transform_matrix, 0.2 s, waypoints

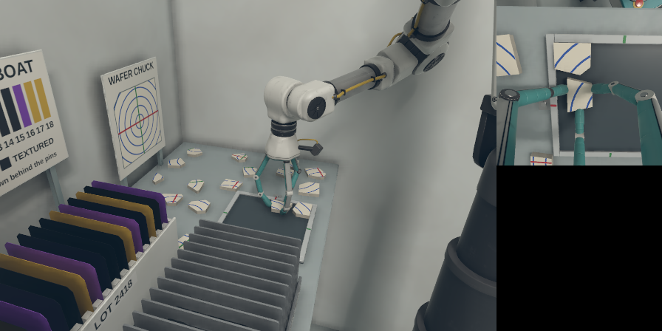R 198 -420 821, -1 0 -100, 86 50 -1, 39, tips 0 -26 199, 24 14 199, -21 13 199. Base. Camera 458 304 1337, -21 -86 -47, -97 23 1
matrix: -0.505 0.863 -0.007 0.198 0.863 0.505 0.000 -0.420 0.004 -0.006 -1.000 0.821; gripper: 0.039; thumb: 0.000 -0.026 0.199; index: 0.024 0.014 0.199; middle: -0.021 0.013 0.199
base: 0.000 0.000 0.000

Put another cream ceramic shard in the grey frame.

matrix: -0.510 0.860 0.001 0.198 0.860 0.510 -0.002 -0.420 -0.002 0.000 -1.000 0.815; gripper: 0.024; thumb: 0.001 -0.012 0.195; index: 0.006 0.000 0.192; middle: -0.008 0.004 0.195
